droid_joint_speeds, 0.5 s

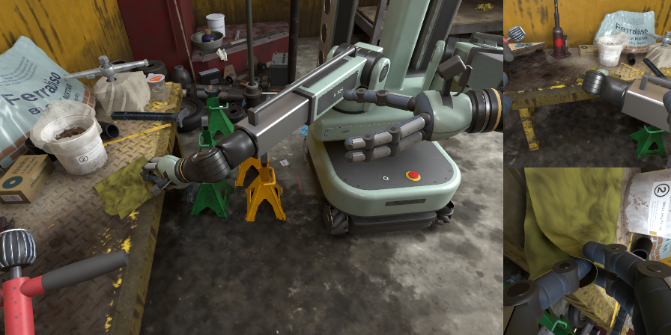R joints 48 89 171 -59 -76 83, 332 -789 480, -46 -73 -50, -26 -43 87, 0, tips 0 -5 145, 12 5 147, -12 6 147. L joints -29 106 244 76 -81 19, 540 -370 759, -27 -95 -18, -96 28 0, 126, tips 0 75 145, 12 -74 147, -12 -74 147. Torso joints 106. Camera 916 -546 1024, -73 3 -68, 8 100 -4

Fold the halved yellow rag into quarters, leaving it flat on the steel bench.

[0.01, 0.02, 0.002, 0.01, 0.00, -0.02, 0.82, 0.000, -0.041, 0.009, 0.000, 0.034, 0.007, 0.000, 0.035, 0.005, 0.00, 0.00, 0.000, 0.00, 0.00, 0.00, 0.00, 0.000, 0.000, 0.000, 0.000, 0.000, 0.000, 0.000, 0.000, 0.000, 0.000]
